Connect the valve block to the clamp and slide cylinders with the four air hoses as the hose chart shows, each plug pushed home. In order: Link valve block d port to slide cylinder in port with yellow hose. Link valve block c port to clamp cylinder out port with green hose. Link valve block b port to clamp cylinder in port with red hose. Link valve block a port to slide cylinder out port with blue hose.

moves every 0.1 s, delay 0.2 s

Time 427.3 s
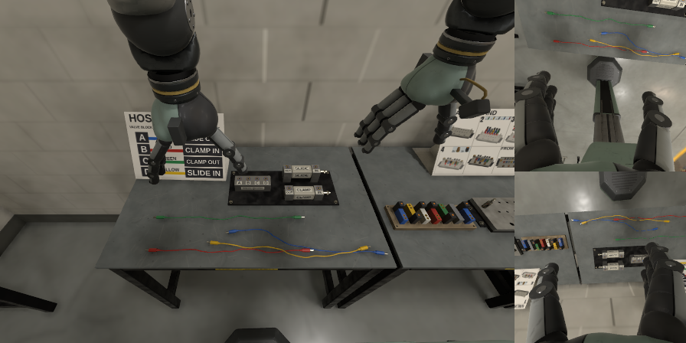C549 R572569329500600500400500497126t500425645i523574647m500574647r477574647e605482260 L476574315500600499600500503126t500576645i523418643m500426647r477418643e407498288

hold
R500499498 Lr500497497
Li500498498
Ri500502499r500502499 Li500497497r500497497
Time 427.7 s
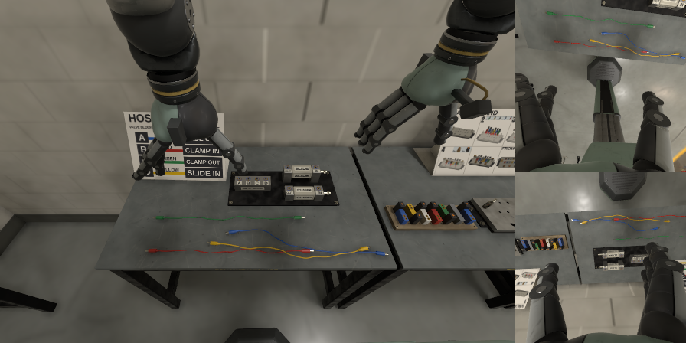C549 R572568329500600500400500497126t500425645i523574647m500574647r477574647e605482259 L476574314500600499600500503126t500576645i523399631m500426647r477399631e407498287

Ri500510496r500510496 Lr500496496
Ri500517491r500517491 Lr500497497
Ri500516491r500516491 Li500496497
Ri500516490r500516490
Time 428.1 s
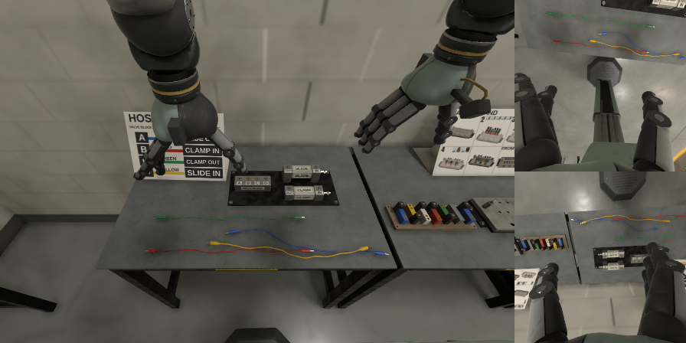C549 R572569329500600500400500497126t500425645i523576646m500574647r477576646e605482260 L476574314500600499600500503126t500576645i523400631m500426647r477400632e407498287

Ri500515489r500515489 Li500498498r500497498
Ri500510492r500510492
Ri500506495r500506495 Lr500497497
hold
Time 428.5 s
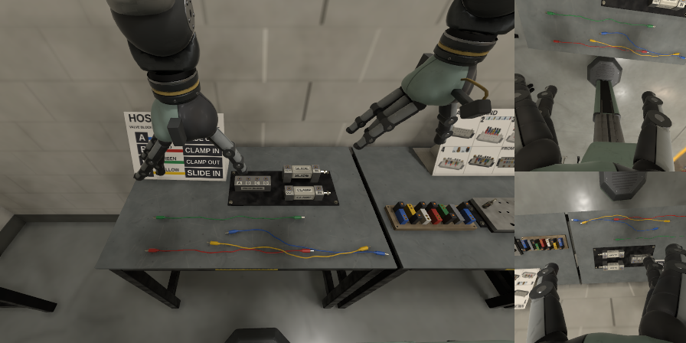C549 R572569329500600500400500497126t500424645i523594636m500574647r477594636e605482260 L476574314500600499600500503126t500576645i523397629m500426647r477401632e407498287

hold
R500500499
R501501500501500501500
R503502501502501502500
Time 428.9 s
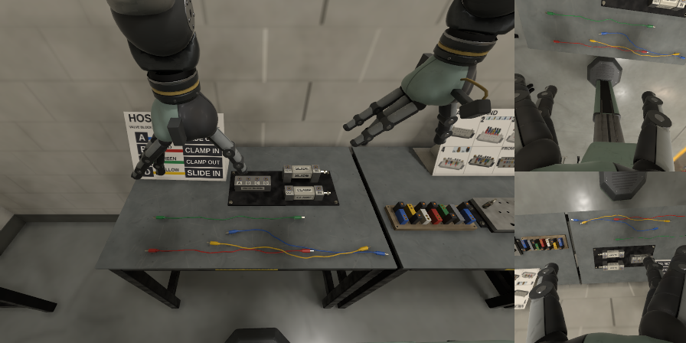C549 R572569329500600500400500497126t500424645i523603629m500574647r477603629e605482260 L476574314500600499600500503126t500576645i523397629m500426647r477398629e407498287

R505504502502501502500
R507506504503501503500
R508508505504501504500
R508509506504501504500
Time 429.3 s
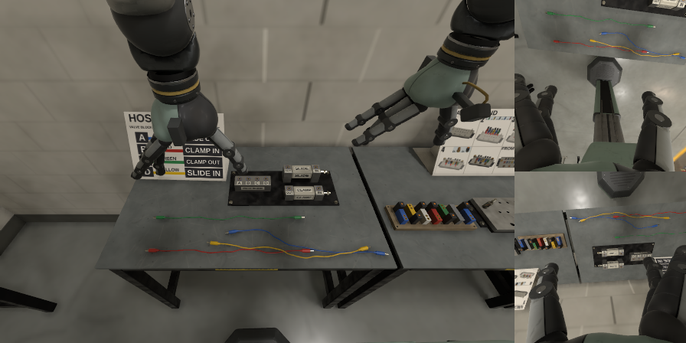C549 R574570331497600502400497498126t500424645i523603629m500574647r477603629e608484259 L476574314500600499600500503126t500576645i523397629m500426647r477397629e407498287

R509510507504502505500 L500499498
R510512508505502506500
R510515508506503506500e525522498
R510516508507503506500
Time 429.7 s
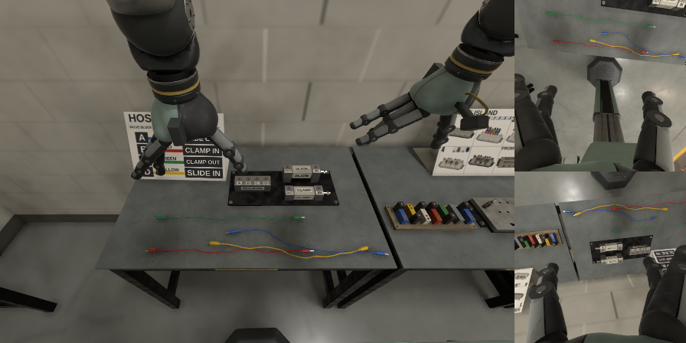C549 R578575334490599508401490500126t500424645i523603629m500574647r477603629e615489258 L476574314500600499600500503126t500576645i523397629m500426647r477397629e407498287

R510518509507504507500
R510520510507505508500
R509521510508505508500
R508523509508506508500e526537494
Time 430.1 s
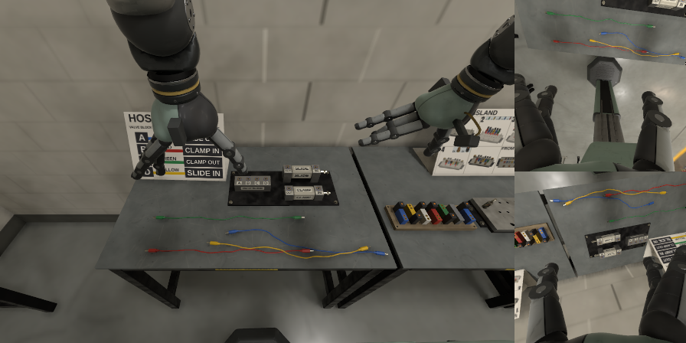C549 R582583339480596519402479504126t500424645i523603629m500574647r477603629e626499257 L476574314500600499600500503126t500576645i523397629m500426647r477397629e407498287

R506524509508507509500
R505526509508507509500
R504527508508508509500
R502528508508509510500
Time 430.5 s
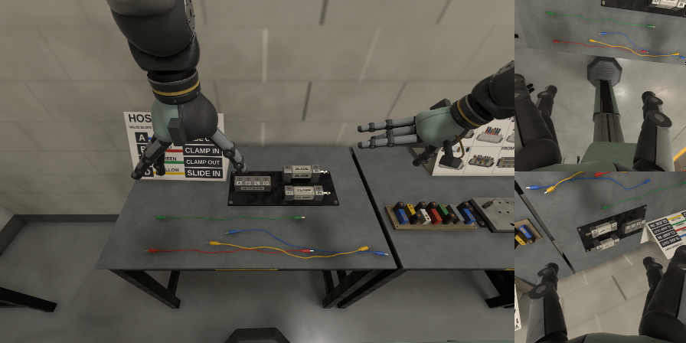C549 R585594345470590532407465510126t500424645i523603629m500574647r477603629e637515254 L476574314500600499600500503126t500576645i523397629m500426647r477397629e407498287

R499528507508510510500e515551490
R497529506507511510500
R496529505506512510500
R494532504506513511500
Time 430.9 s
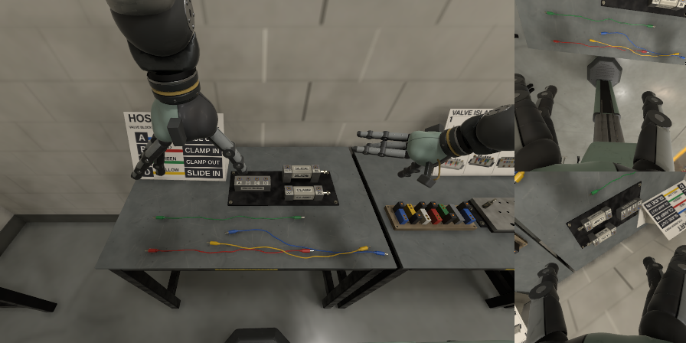C549 R586607349462580546415450518126t500424645i523603629m500574647r477603629e645536249 L476574314500600499600500503126t500576645i523397629m500426647r477397629e406498287

R494535503505514511500
R494541501504515512500e496556485
R494544499502515512500e492557484
R494548497501516510500
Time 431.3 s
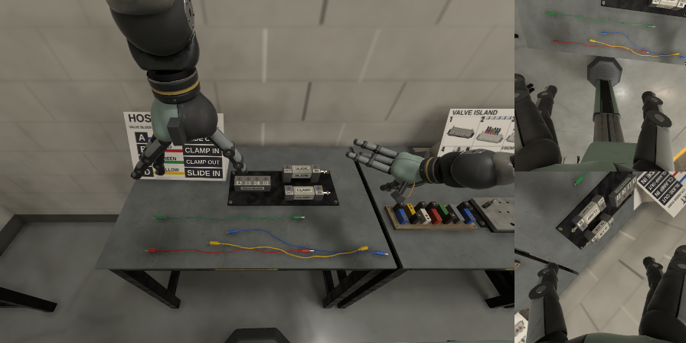C549 R584620352460571558428437528126t500424645i523603629m500574647r477603629e647560243 L476574314500600499600500503126t500576645i523397629m500426647r477397629e406498287

R494549495501516507500
R498548495502515502500e479553480
R506547495504514493500e475552479
R514543493503512484500e474545480
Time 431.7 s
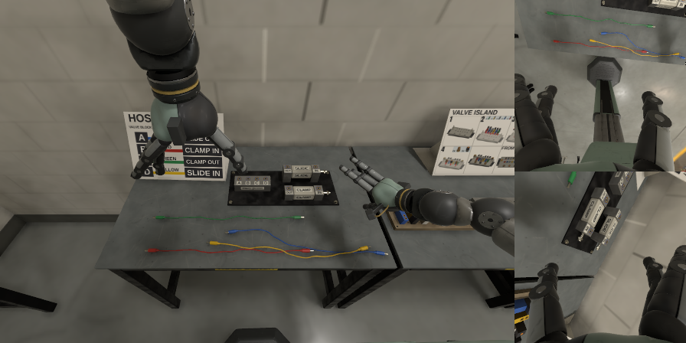C549 R582641352465564568447426542126t500424645i523603629m500574647r477603629e642583236 L476574314500600499600500503126t500576645i523397629m500426647r477397629e406498287

R519537490500509478500e475538483
R519529487497507476500e477531487
R518520484494506476500e478526490
R516510484491504477500e480522494
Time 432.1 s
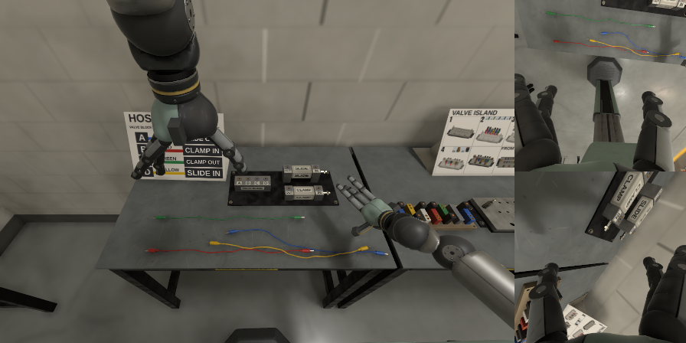C549 R589662349495567574439439551126t500424645i523603629m500574647r477603629e632603227 L476574314500600499600500503126t500576645i523397629m500426647r477397629e407498288

R514502485489504480500e483519498
R514496486489505483500e485517502
R513496486489508487500e485516504
R512499487490511492500
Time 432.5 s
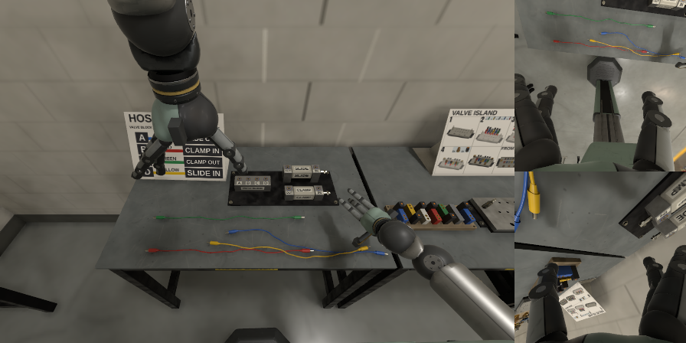C549 R597667342522574564428468562126t500424645i523603629m500574647r477603629e623613224 L476574314500600499600500503126t500576645i523397629m500426647r477397629e407498288

R509501488490514496500
R507504487491516499500
R503506487492517502500
R499506488492517502500
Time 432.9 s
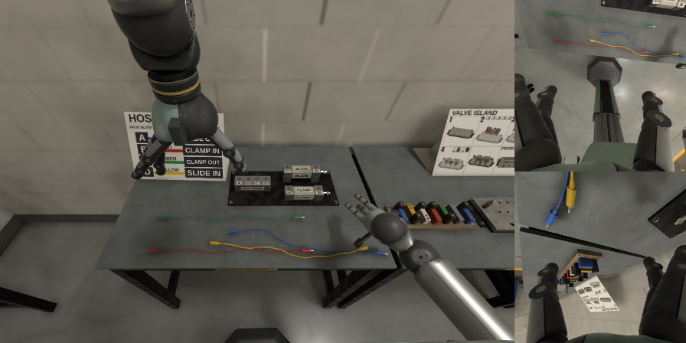C549 R602668336539580546438486577126t500424645i523603629m500574647r477603629e617619226 L476574314500600499600500503126t500576645i523397629m500426647r477397629e407498288

R496506488493516503500
R495505489494513503500
R493505490494511503500
R493503492495510502500e492506511
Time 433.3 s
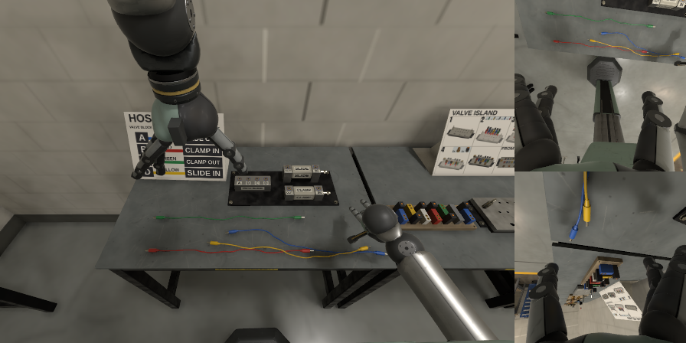C549 R602671330544586526459493591126t500424645i523603629m500574647r477603629e608626229 L476574314500600499600500503126t500576645i523397629m500426647r477397629e407498288

R494502493496508502500
R495501494497505501500
R496501496498503501500
R498500497499502500500
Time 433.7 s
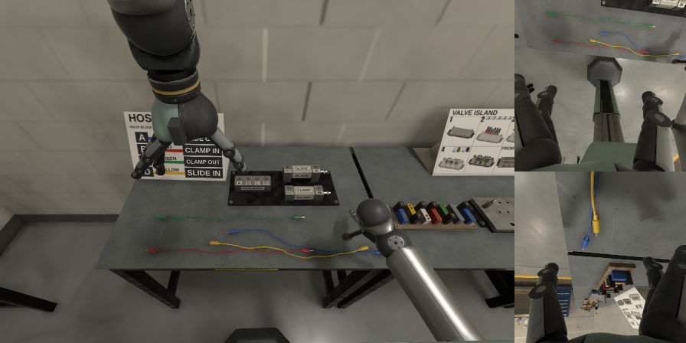C549 R600673327544589515471498596126t500424645i523603629m500574647r477603629e603629233 L476574314500600499600500503126t500576645i523397629m500426647r477397629e407498288

hold
hold
hold
hold
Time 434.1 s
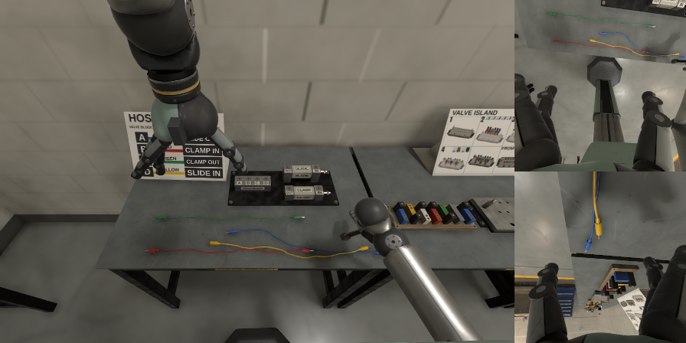C549 R599673326544589512474500597126t500424645i523603629m500574647r477603629e602630234 L476574314500600499600500503126t500576645i523397629m500426647r477397629e407498288

hold
R499498499
hold
R499499499
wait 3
L500500500
L501503501501499500500
L502506504501499499500
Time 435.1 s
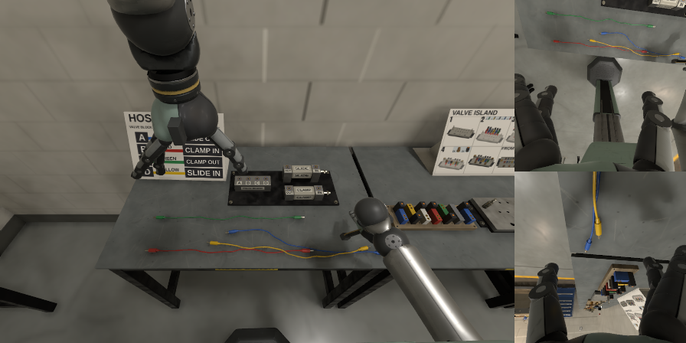C549 R599673326544589512474500597126t500424645i523603629m500574647r477603629e602630234 L476574314500600499600500503126t500576645i523397629m500426647r477397629e407498288

L503508506502498498500
L504511509503497498500
L506514510503497498500e501513512
L508516512504496497500
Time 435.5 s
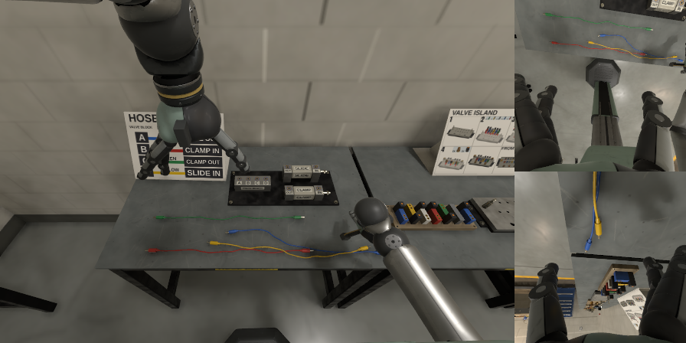C549 R599673326544589512474500597126t500424645i523603629m500574647r477603629e602630234 L477577317501600501600499505126t500576645i523397629m500426647r477397629e407499289

L510519514505495496500
L512522515505494495500e500521516
L514524516505494494500
L515526517506493493500e500526516
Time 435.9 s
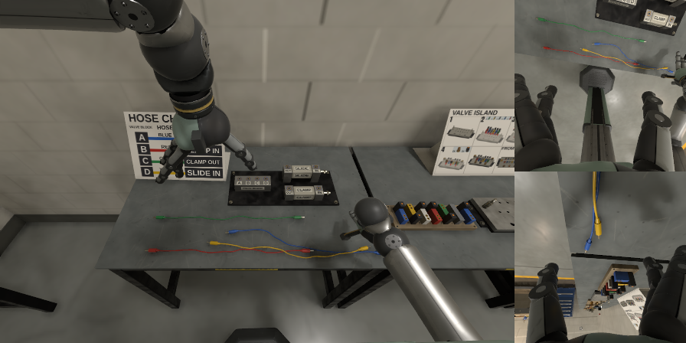C549 R599673326544589512474500597126t500424645i523603629m500574647r477603629e602630234 L481584323505600507599494511126t500576645i523397629m500426647r477397629e408505294

L516527516506491492500
L518529516506489491500e501532516
L520530516506488490500e501536517
L521531515506487489500e501538515
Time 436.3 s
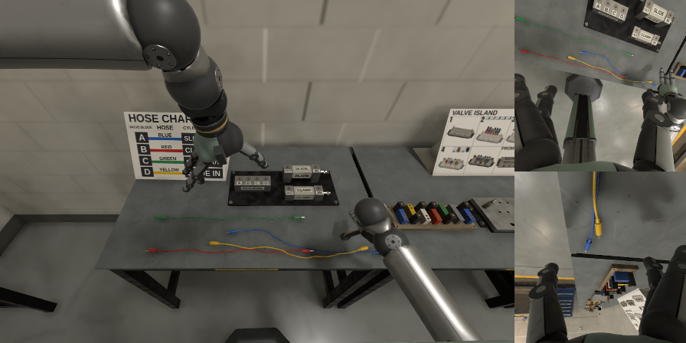C549 R599673326544589512474500597126t500424645i523603629m500574647r477603629e602630233 L488596331514598515596483522126t500576645i523397629m500426647r477397629e408516301

L521532514506485488500e501539513
L520532513506484487500e501542511
L520532512506482486500e500545509
L518533509504480485500e500548506
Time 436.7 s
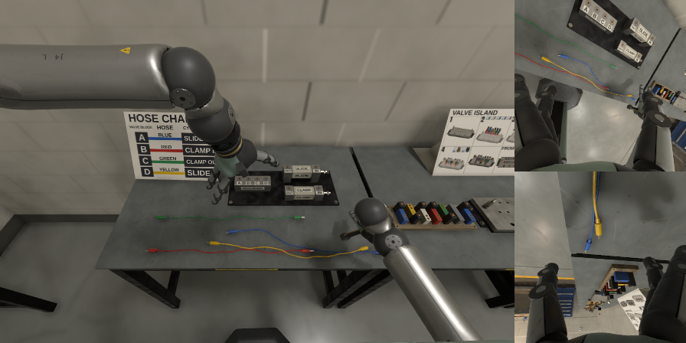C549 R599673326544589512474500597126t500424645i523603629m500574647r477603629e602630233 L498610338524593527586466538126t500576645i523397629m500426647r477397629e409532308

L514534505502480485500e499548502
Re498502502 L508536500499480486500e496549498
L502541495494479487500e493551493
R499498499500500500500 L496545490491479488500
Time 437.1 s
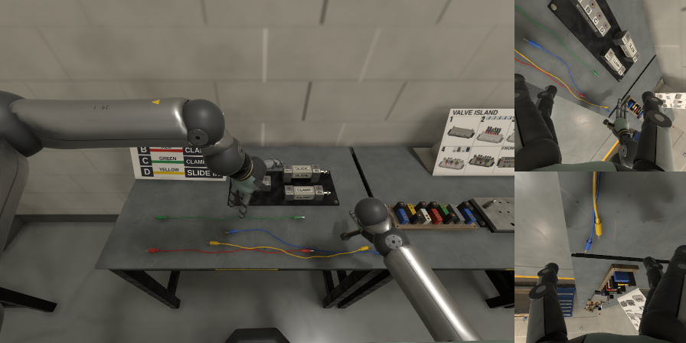C549 R599672326544589512474500597126t500424645i523603629m500574647r477603629e602630233 L506623344533585541563448558126t500576645i523397629m500426647r477397629e409551311

L492552484489479489500e488551484
L490549483489478489500e488551481
L493543486490476488500e491547479
L500532494492470486500e497545478
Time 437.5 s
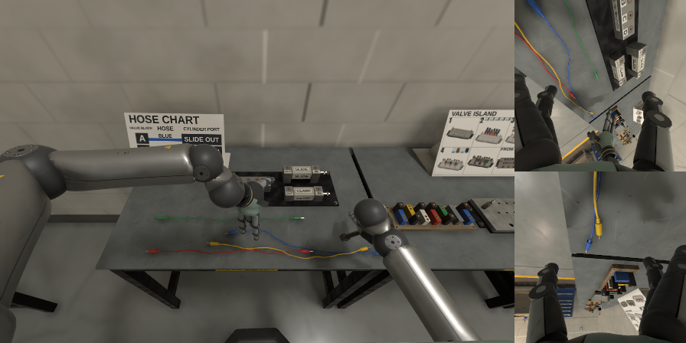C549 R599674326544589511474500597126t500424645i523603629m500574647r477603629e602630233 L506646340535584541530448580126t500576645i523397629m500426647r477397629e406575306

L507519505495463483500e505544478
L509509513498458481500e511544479
L503503516499454481500e513542478
L495503515498451480500
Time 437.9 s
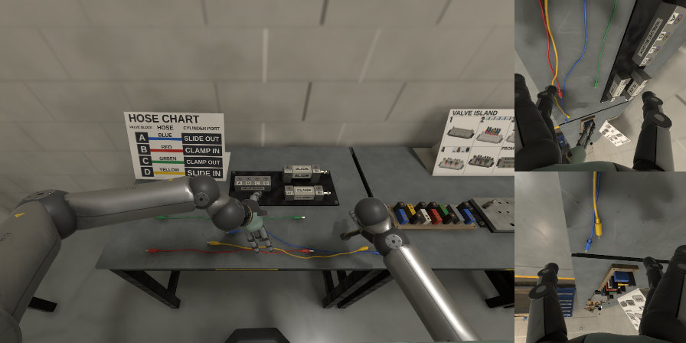C549 R599673326544589512474500597126t500424645i523603629m500574647r477603629e602630233 L506660338534582547480458588126t500576645i523397629m500426647r477397629e405594297

L486507511497451482500e514536473
L477512504497450483500
L470515496496450486500
R499499499 L466517489496451489500
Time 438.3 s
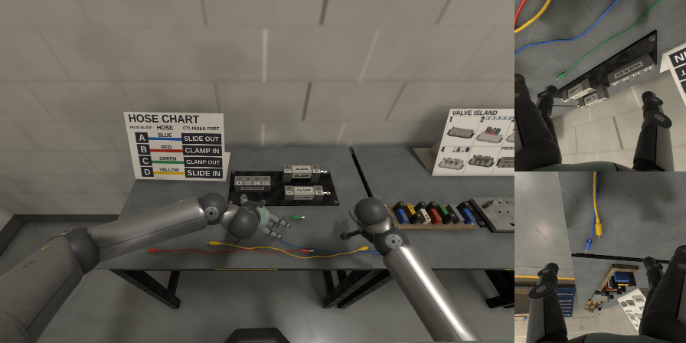C549 R599673326544589512474500597126t500424645i523603629m500574647r477603629e602630233 L503663345516577562417476550126t500576645i523397629m500426647r477397629e411612286

L462522481496452491500e514525471
L461522475496454494500
L461521469496454496500
L462517468495454497500
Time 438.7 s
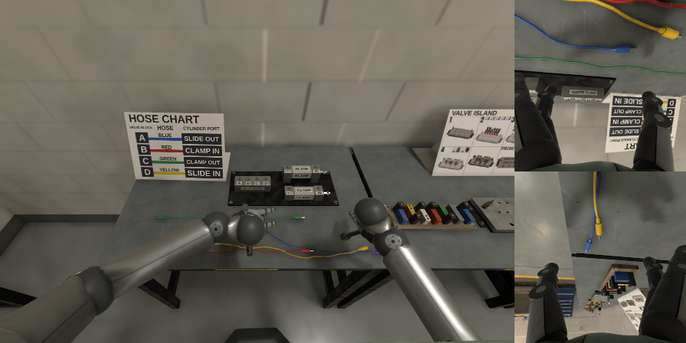C549 R599673326544589512474500597126t500424645i523603629m500574647r477603629e602630234 L488671341484581556402495479126t500576645i523397629m500426647r477397629e417625272

L467510475495457496500
L475503485496463494500
L484497497497472492500
L489495503498479492500e511504495
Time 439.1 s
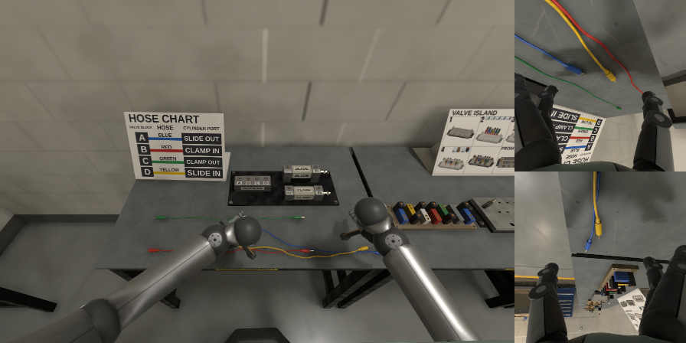C549 R599673326544589512474500597126t500424645i523603629m500574647r477603629e602630234 L471679328459587529438497422126t500576645i523397629m500426647r477397629e422633259

L491494505499483492500
L493494505499485493500e505501501
L493494505499487493500
L494495505500490494500
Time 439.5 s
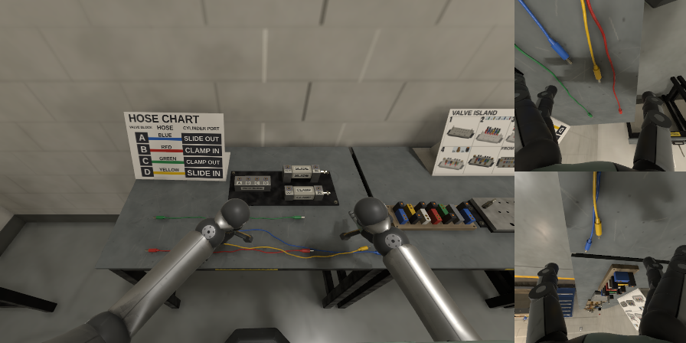C549 R599673326544589512474500597126t500424645i523603629m500574647r477603629e602630234 L465678327463592511469499405126t500576645i523397629m500426647r477397629e427635254

L495496503500492495500e502500501
L496497502500493496500
L496498501500495497500
L497498500500496498500
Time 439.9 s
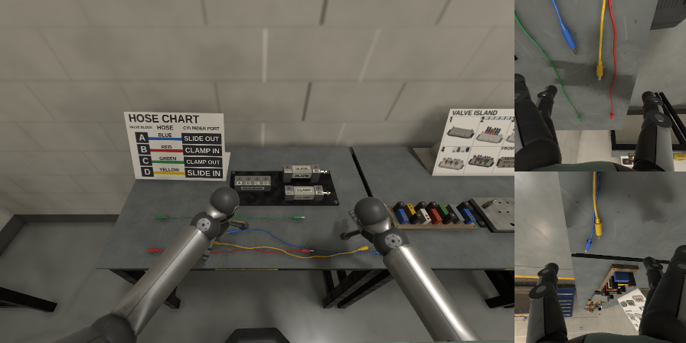C549 R599673326544589512474500597126t500424645i523603629m500574647r477603629e602630234 L463676330471596504486500401126t500576645i523397629m500426647r477397629e429636254

hold
hold
hold
hold
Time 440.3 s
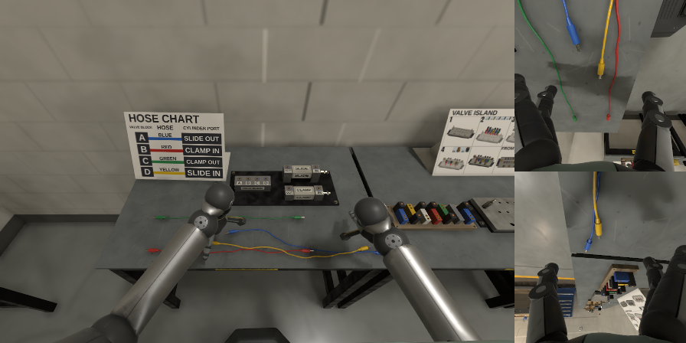C549 R599673326544589512474500597126t500424645i523603629m500574647r477603629e602630234 L462676330474597502492500400126t500576645i523397629m500426647r477397629e430636254

hold
L499499499
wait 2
R499501499t500501500m500499500 L499501499500500501500t500499500m500501500
R499503499t500504500m500496500 L499502499t500496500m500505500
R499504499t500508500m500492500 L500503499500500502500t500492500m500508500
R498504499t500510500m500490500 L500504499500500502500t500490500m500510500
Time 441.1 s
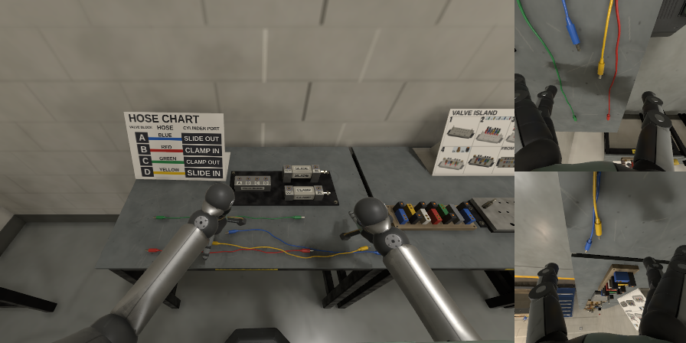C549 R599673326544589512474500597126t500425645i523603629m500574647r477603629e602630234 L462676330473596502492500400126t500575645i523397629m500426647r477397629e429636254

R498505499t500511500m500490500 L500505499501500503500t500489500m500510500
R498505499t500509500m500490500 L501505499501500503500t500491500m500510500
R498506499t500508500m500489500 L501505499500501503500t500492500m500511500
R498506499500501500500t500506499m500489499 L501506499500501503500t500494500m500511500
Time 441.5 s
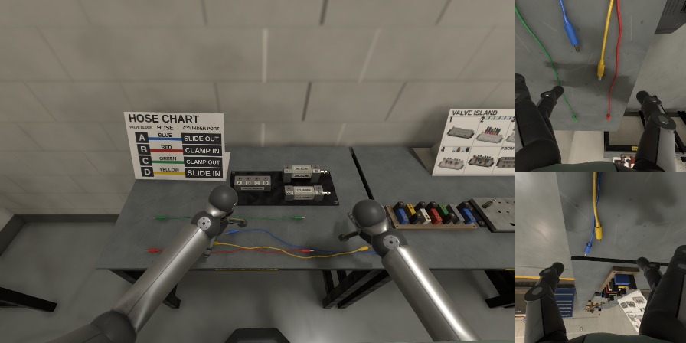C549 R598676326544589512474500597110t500435645i523603629m500563647r477603629e602630234 L462678330470595502492500400110t500565645i523397629m500437647r477397629e428635255

R499506499t500506499m500489499 L501506499501500503500t500494500m500511500
R498507499t500506500m500489500 L501506499501500503500t500494499m500511500
R498507498t500507500m500489501 L501506499500500503500t500493499m500511500
R498507498t500508500m500489501 L501507499500500503500t500492499m500512500
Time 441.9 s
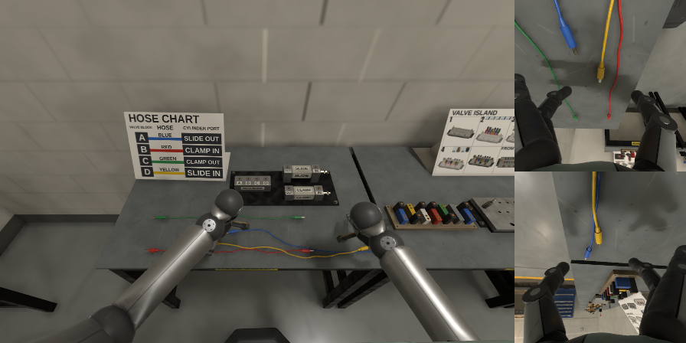C549 R598678326544589511475500597091t500442645i523603629m500551647r477603629e602630234 L463680330466594503491500400091t500558646i523397629m500449647r477397629e428635257

R499507498t500509500m500488500 L501506499501500503500t500491500m500512500
R499507499t500509500m500488500 L501505499501500503500t500491500m500512500
R498507499t500509500m500488500 L500505499500500503500t500491500m500511500
R498506499t500509500m500495500 L500506499500500502500t500491500m500505500
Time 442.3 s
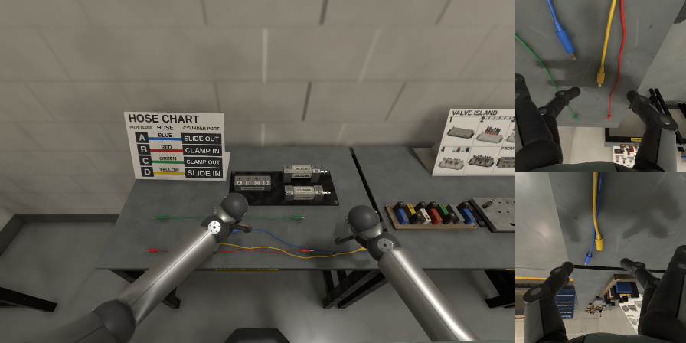C549 R597682326544589511475500597072t500449645i523603629m500539647r477603629e603630234 L463683330461592503491500400071t500551645i523397629m500462647r477397629e427634259

R498505499t500509500m500495500 L501505499500501502500t500491500m500505500
R498505499t500510500 L501504499500501502500t500490500
R499504499t500511500 L500503499501500502500t500489500
R499503499t500505499m500498499 L500503499t500497500m500506499
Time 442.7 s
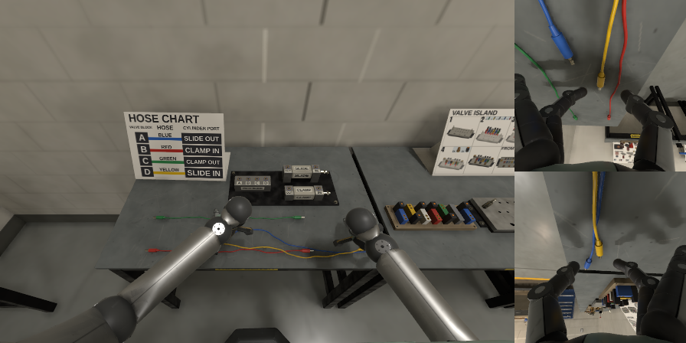C549 R597686326544589511475500597050t500460645i523603629m500527647r477603629e603629234 L464686330457590504491500400049t500540645i523397629m500472647r477397629e428633261

Rt500508498i500499501m500486496r500499501 L499502499500500501500t500487497i500504503m500520493r500504504
R499500499t500502500i500499500m500500499r500499500 Lt500498500i500499500m500499500r500500501
Rt500504500 Lt500495500i500499499
Ri500501499m500507502r500501499 L500499499t500499501m500489503r500499499
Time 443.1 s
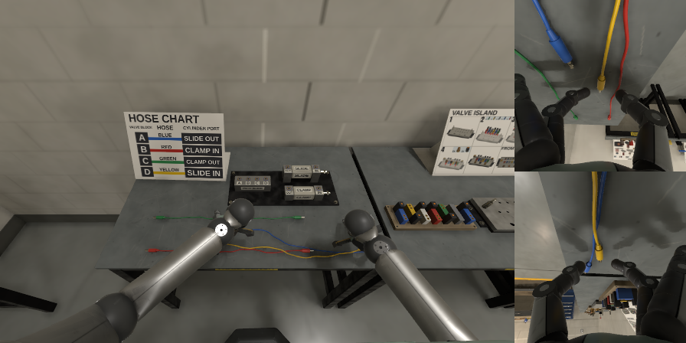C549 R597687326544589511475500597036t500469645i523603629m500523646r477603629e603629235 L464688330454589504491500400033t500531645i523398630m500480646r477398629e428633262

Rt500503500i500504496r500504496
Ri500504496r500504496 Lr500498498
R499500499500501500500t500502500i500503497m500498500r500503497 L499501499t500497500m500504500r500498498
R500502499t500503500i500502498m500495499r500502498 L498503499t500495500m500505500
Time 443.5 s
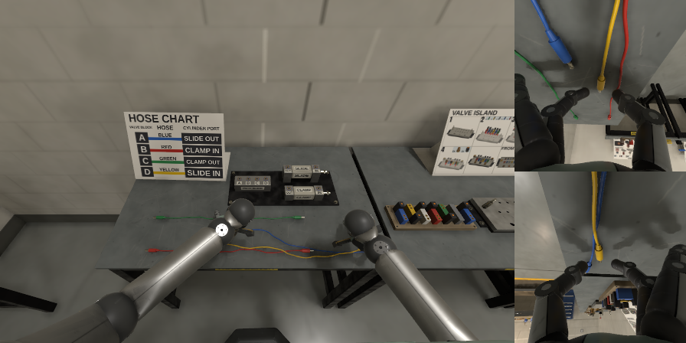C549 R597687326544589511475500597035t500472645i523600632m500525647r477600632e603629235 L464688330454589504491500400034t500527645i523398629m500476647r477399631e428633262

R500504500t500500501i500503497m500499500r500503497 L498505500t500498500m500502500
R500504500t500501500m500499500 L498505500t500489497i500503503m500515495r500500499
R501504500t500511497i500502499m500484495r500502499 L498505500t500498500i500499500m500501500r500498498
R501505499t500502499i500504497m500498499r500504497 L498505499t500493498i500501501m500509497r500499499
